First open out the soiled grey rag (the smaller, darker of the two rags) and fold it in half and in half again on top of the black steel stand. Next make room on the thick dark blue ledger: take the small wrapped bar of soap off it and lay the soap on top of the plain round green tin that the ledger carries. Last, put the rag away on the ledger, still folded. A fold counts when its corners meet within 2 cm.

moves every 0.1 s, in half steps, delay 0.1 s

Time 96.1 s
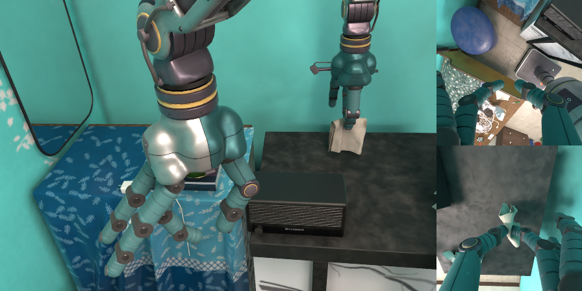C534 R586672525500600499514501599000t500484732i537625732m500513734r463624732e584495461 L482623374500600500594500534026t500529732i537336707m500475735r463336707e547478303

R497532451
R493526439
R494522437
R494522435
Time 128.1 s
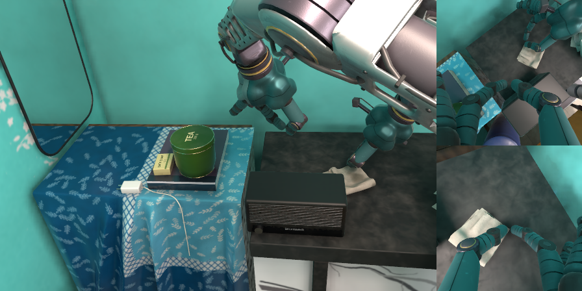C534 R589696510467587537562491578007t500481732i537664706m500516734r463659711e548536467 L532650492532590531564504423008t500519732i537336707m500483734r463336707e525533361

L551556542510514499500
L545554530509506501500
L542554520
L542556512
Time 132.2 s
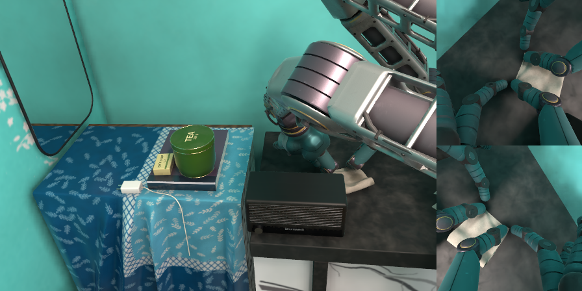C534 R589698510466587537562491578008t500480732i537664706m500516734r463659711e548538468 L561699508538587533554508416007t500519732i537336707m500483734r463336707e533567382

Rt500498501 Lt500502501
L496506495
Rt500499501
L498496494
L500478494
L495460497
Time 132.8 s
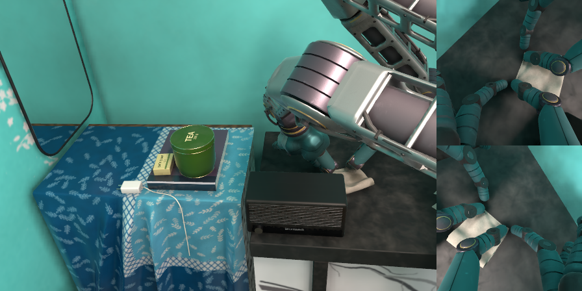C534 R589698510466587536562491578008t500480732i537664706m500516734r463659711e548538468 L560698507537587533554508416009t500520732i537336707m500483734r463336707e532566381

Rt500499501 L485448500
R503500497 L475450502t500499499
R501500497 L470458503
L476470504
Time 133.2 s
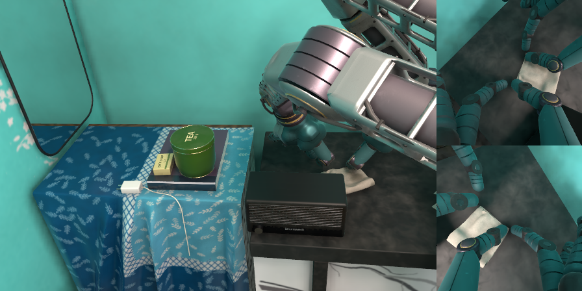C534 R589698510466587537562491578007t500481732i537664706m500516734r463659711e548538468 L555689508536587533554509416008t500520732i537336707m500483734r463336707e532561380

L488484502
hold
hold
hold
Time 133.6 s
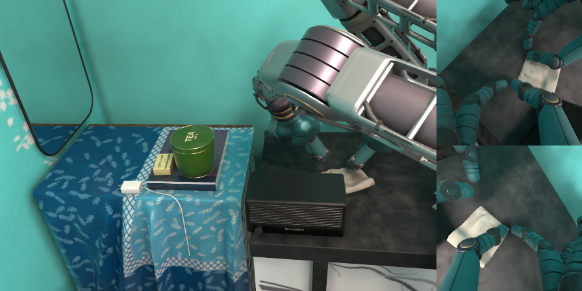C534 R589698510466587536562491578007t500481732i537664706m500516734r463659711e548538467 L554687509537587533554509416008t500519732i537336707m500483734r463336707e532561380

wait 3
Rt500498501
hold
hold
L490474495
L480450490
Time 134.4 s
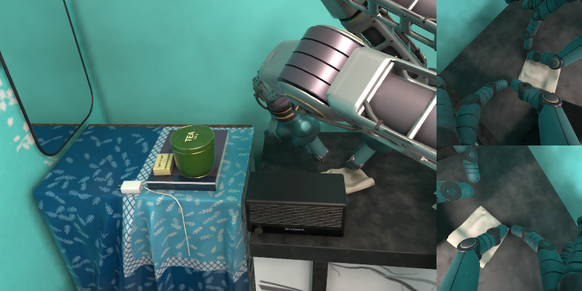C534 R589698510466587536562491578007t500481732i537664706m500516734r463659711e548538467 L554687509537587533554509416008t500519732i537336707m500483734r463336707e532561380

L466420486
L462408481
L455398479
L454400475
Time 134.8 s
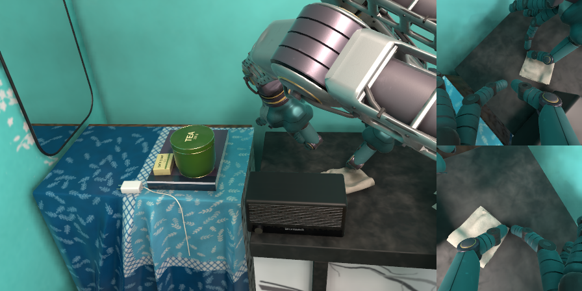C534 R589698510466587537562491578007t500481732i537664706m500516734r463659711e548538467 L545669506536587534554510417008t500519732i537336707m500483734r463336707e528549373

L450406463496496501500
R503498497 L450414449492490501500t500504500m500497500e488450462
R503480497t500497501 L450424434490484501500t500509500m500491500
R501458497 L448436422486480502500
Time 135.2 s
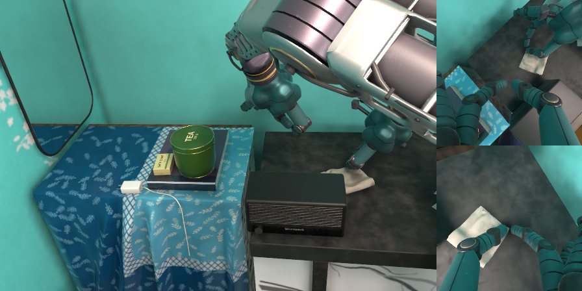C534 R589698510466587536562491578008t500480732i537664706m500516734r463659711e548538467 L535653498533588534559509420011t500521732i537336707m500482734r463336707e526539366

R497442497t500499500 L449442413484476503500
R489440499500496500500t500498499m500503500 L450446411484476503500
R472442503497488497500t500493499m500509500 L449448411484476503500
R456444508495478491500t500488499m500514500 L447450414484478503500
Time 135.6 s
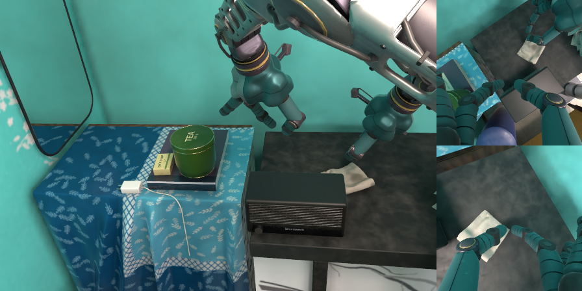C534 R586686510466587535559491580014t500477732i537664706m500519734r463659711e551522460 L523641479524592531574503433025t500528732i537336707m500474734r463336707e526518350

R439442513494472487500t500484500m500517500 L449452413482478504500
R430440516493468485500t500482500m500518500e507424429 L450456409482476504500
R426436517494466487500t500481500m500518500e507434431 L455458405482476504500
R425436516494466487500t500481500m500518500e505448437 L456462401485478505500
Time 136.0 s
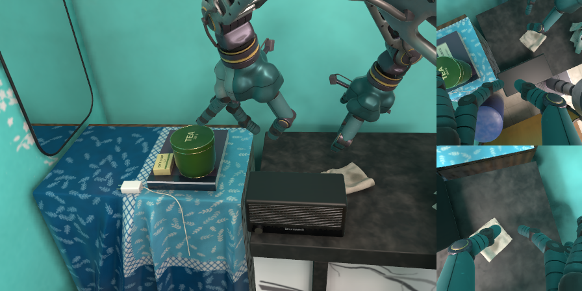C534 R573675513468592522539491592055t500458732i537664706m500540734r463659711e553506446 L512632461517595526585499447025t500528732i537336707m500474734r463336707e530505340

R425440514494468487500t500481500m500518500e497464444 L461470397485480505500
R422444512494468487500t500481500m500518500e482484449 L463476396486482502500
R417450510494470487500t500482500m500517500e468502453 L466482395486482502500
R413454509494472489500e463512457 L468486393486482502500
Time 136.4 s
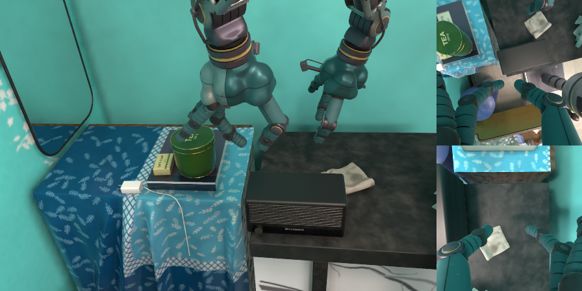C534 R557663515473596511516494598098t500436732i537664706m500562734r463659711e551500434 L503627440511597520592498461025t500528732i537336707m500474734r463336707e534495328

R407456505496482495500e463514457 L472488392486482502500
R401460500e467514456 L473490391486484502500
R396464498e469514455 L473490389486484502500
R394468496e468518458 L473490389488484502500
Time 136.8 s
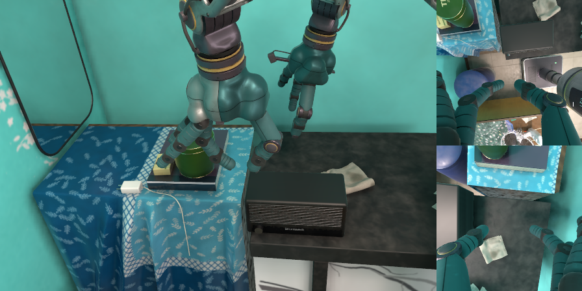C534 R537655517476597506509495600110t500429732i537664706m500568734r463659711e544502424 L497626418506599515596498473025t500528732i537336707m500474734r463336707e538487317

R393472494e467520462 L473492389488482502500
R391474495e469522468 L473492391486482502500
R393474494e470524472 L473492391486482502500
R393474494e472526473 L474490393486484502500
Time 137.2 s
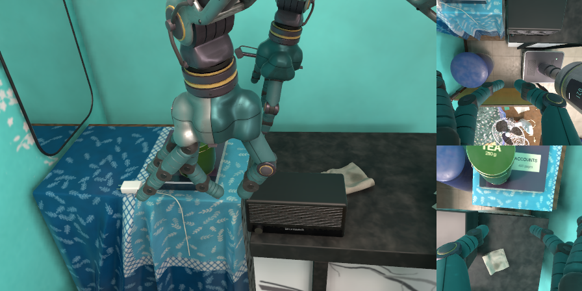C534 R514650516476597506509496600111t500429732i537664706m500568734r463659711e537507416 L490625395503600509599498486025t500528732i537336707m500474734r463336707e543482307

R396474496e474528477 L475490395488484502500
R395474494e473530481 L476492399488484502500
R393478492e472532486 L479494416490486501500
R392484491e474536490 L485494440492490502500
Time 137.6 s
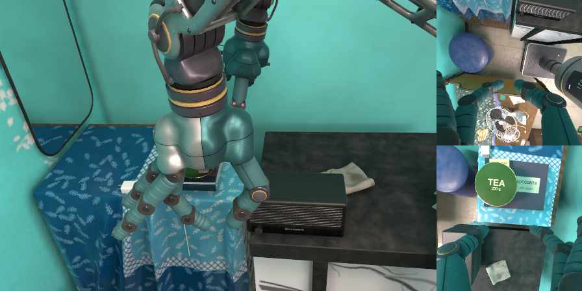C534 R492645516477597506509496600111t500429732i537664706m500568734r463659711e531513411 L485623375501600503600500498025t500528732i537336707m500474734r463336707e546478299

R392492491e472542492 L494496468
R394494490e473544496
R394498490e473546500 L503496497496500499500
R393502488e473550502
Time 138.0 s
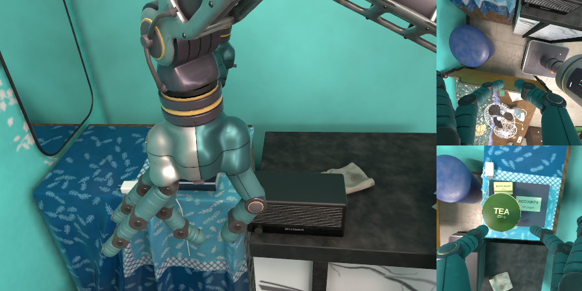C534 R469645514477597506509496600111t500429732i537664706m500568734r463659711e525522409 L484623372500600501600500500025t500528732i537336707m500474734r463336707e547478298

R393506486e475552506
R396510485e476554512
R408522489e476560518
R425534495e480560521
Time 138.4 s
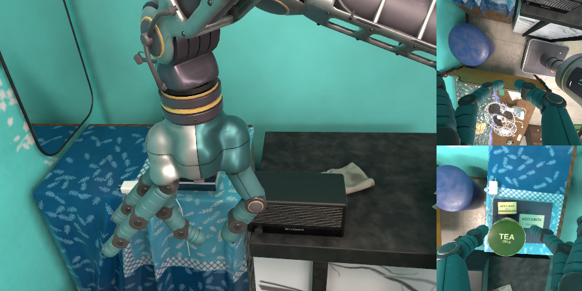C534 R449647512477597507509495600111t500429732i537664706m500568734r463659711e521531410 L484623371500600500600500500025t500528732i537336707m500474734r463336707e547478298

R442540497e483554520
R460530498 L502496499
R480516498
hold
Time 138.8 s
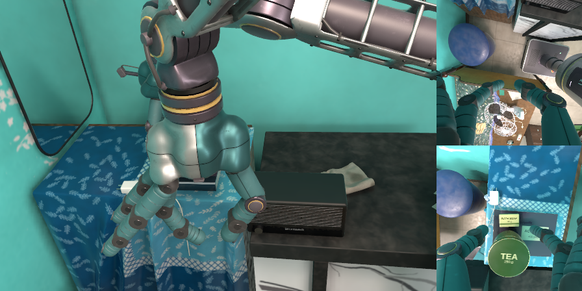C534 R437655512477597507508495600111t500429732i537664706m500568734r463659711e517542414 L483623372500600500600500500025t500528732i537336707m500474734r463336707e547478298

hold
hold
hold
hold
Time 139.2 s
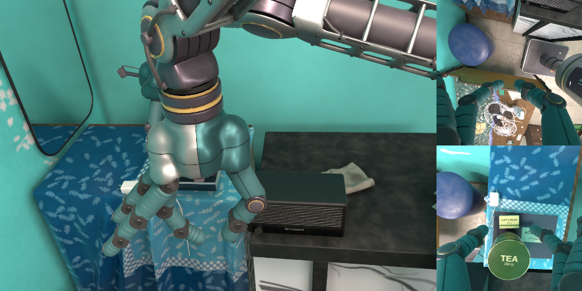C534 R437655512475597507508495600111t500429732i537664706m500568734r463659711e517541414 L484623372500600500600500500025t500528732i537336707m500474734r463336707e547478298

R502496499 L501498497
R503494501 L503498497
hold
hold
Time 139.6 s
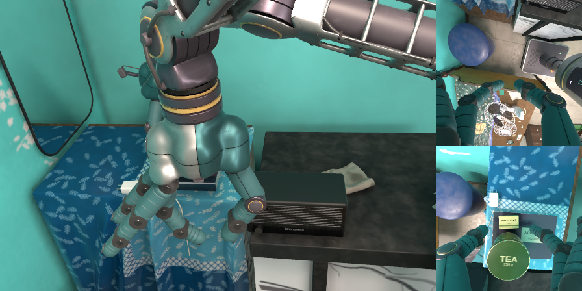C534 R437655512475597507508495600111t500429732i537664706m500568734r463659711e517541414 L484623372500600500600500500025t500528732i537336707m500474734r463336707e547478298

hold
R501516497
R501538497
R501560497
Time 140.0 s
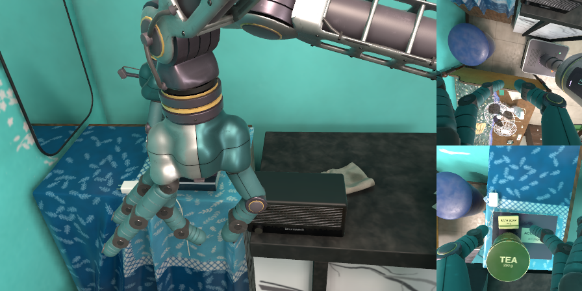C534 R437659512475597507508495600111t500429732i537664706m500568734r463659711e517544415 L484623372500600500600500500025t500528732i537336707m500474734r463336707e547478298

R500568500e489550512
R500570500e487556513
R502564499
R501552497
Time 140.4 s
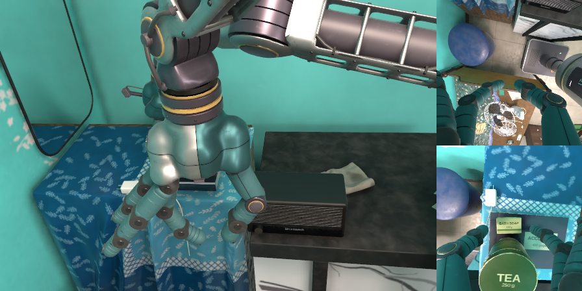C534 R436674513475597507508495600111t500429732i537664706m500568734r463659711e515552417 L484623372500600500600500500025t500528732i537336707m500474734r463336707e547478298

R504544499
R503536497
R503528497
R503516497
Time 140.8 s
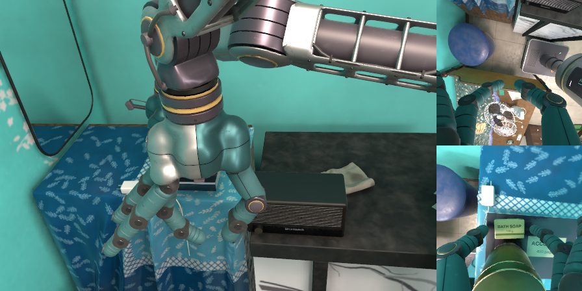C534 R437683513475597507508495600111t500429732i537664706m500568734r463659711e514557419 L484623372500600500600500500025t500528732i537336707m500474734r463336707e547478298

hold
hold
Rt500503500m500497500r500505495
Rt500508500m500491500
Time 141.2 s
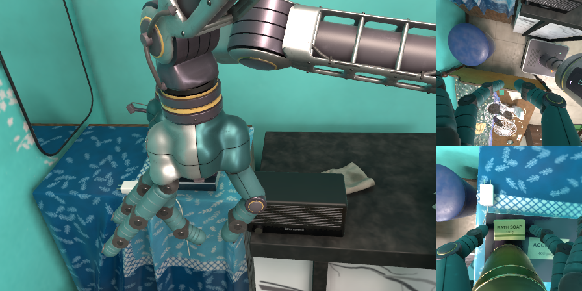C534 R437684513475596507508495600110t500429732i537664706m500568734r463659711e514557419 L484623372500600500600500500025t500528732i537336707m500474734r463336707e547478298

Rt500512500m500488500
Rt500512500m500488500
Rt500512500m500488500
Rt500501500m500499500r500506495
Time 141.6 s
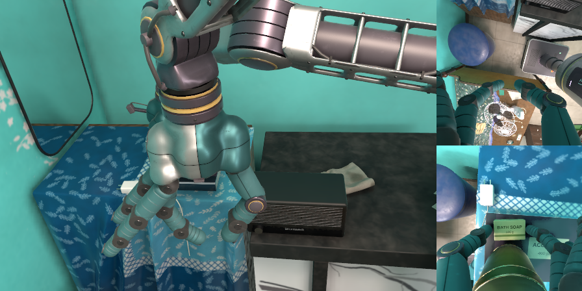C534 R437684513475597507508495600087t500441732i537664706m500556734r463658712e514557419 L484623372500600500600500500025t500528732i537336707m500474734r463336707e547478298

Rt500503499i500497503m500495499r500504496
Rt500506499i500492507m500490499r500499501
Rt500509499i500490508m500486498r500492506
Ri500490508r500490508
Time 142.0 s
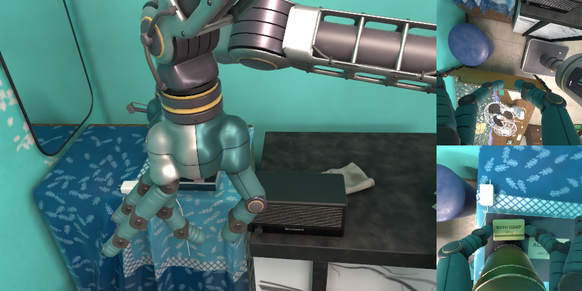C534 R437684513475597507508495600080t500443732i537657712m500552734r463656714e514557419 L484623372500600500600500500025t500528732i537336707m500474734r463336707e547478298

Rt500510499i500490508m500486498r500490508
Ri500490507r500489507
Ri500489507r500494504
Ri500489507r500494504
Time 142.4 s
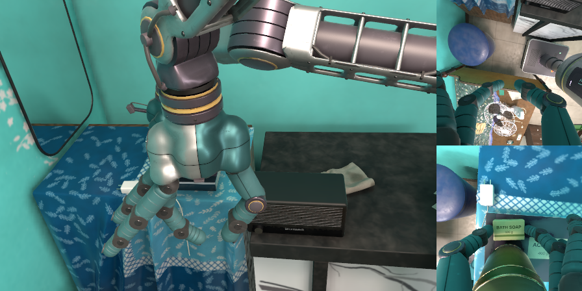C534 R437684513475597507508495600080t500444732i537645721m500552734r463643723e514557419 L484623372500600500600500500025t500528732i537336707m500474734r463336707e547478298

Ri500489506r500492505
Ri500489506r500493504
R503494495i500489506
Ri500490505r500497501
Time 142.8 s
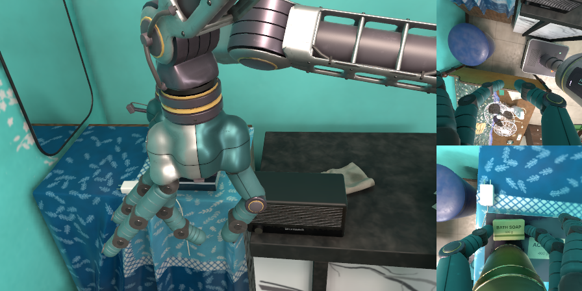C534 R437684513475597507508495600080t500444732i537632729m500552734r463636728e514557419 L484623372500600500600500500025t500528732i537336707m500474734r463336707e547478298

Rr500496502
hold
Rr500495502
R501480497
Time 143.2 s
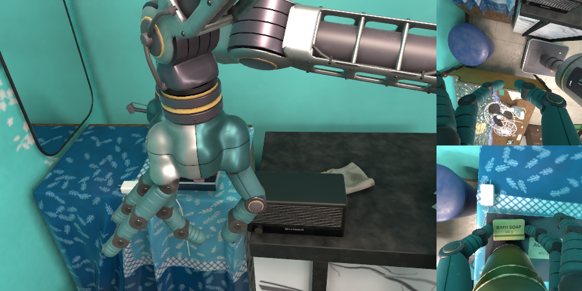C534 R437684512475597507508495600080t500444732i537625732m500552734r463631730e514557418 L484623372500600500600500500025t500528732i537336707m500474734r463336707e547478298

R501456497e499496498
R499426498r500496502e503480495
R499404496e507468496
R497390497e510460499
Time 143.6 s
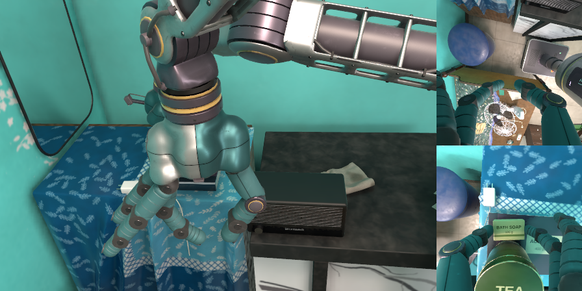C534 R436672513474596508509495599080t500444732i537625732m500552734r463626732e515550416 L484623372500600500600500500025t500528732i537336707m500474734r463336707e547478298

R499386496e510462499
R508392498e512458498
R524404496e513456496
R550430492e515452487
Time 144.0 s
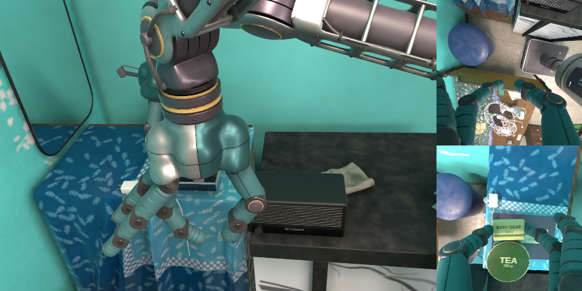C534 R438651512474596508509494599080t500444732i537625732m500552734r463625732e518539413 L484623372500600500600500500025t500528732i537336707m500474734r463336707e547478298

R574464489e514454479
R590490486e514460477
R594498485e513464481
R582502486e510474486
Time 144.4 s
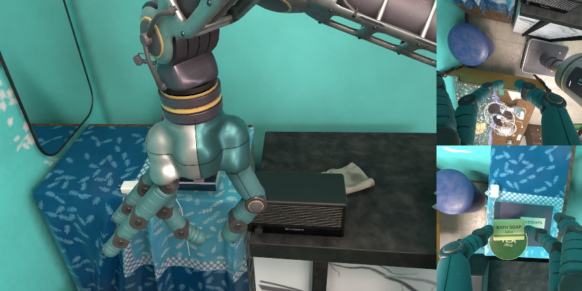C534 R455647510473596508508494599080t500444732i537625732m500552734r463625732e522526407 L484623372501600500600499500025t500528732i537336707m500474734r463336707e547478298

R561510489
R537520492 L501498497
R516526497
R506524498
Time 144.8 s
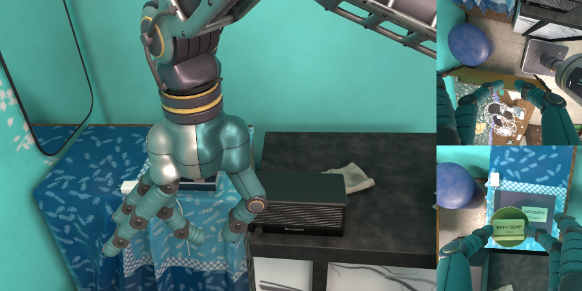C534 R463651509474596507508495600080t500444732i537625732m500552734r463625732e523524406 L484623372500600500600500500025t500528732i537336707m500474734r463336707e547478298

R501516497
R503504495
hold
hold
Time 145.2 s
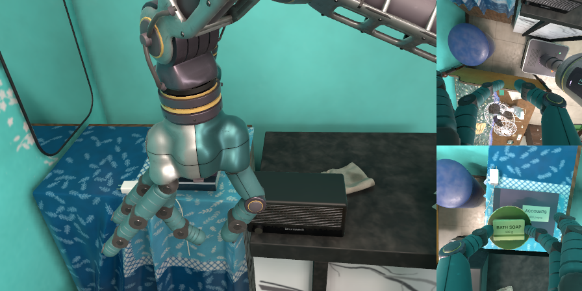C534 R463654509475597507508495600080t500444732i537625732m500552734r463625732e523525407 L484623372500600500600500500025t500528732i537336707m500474734r463336707e547478298

R503496497
hold
hold
hold
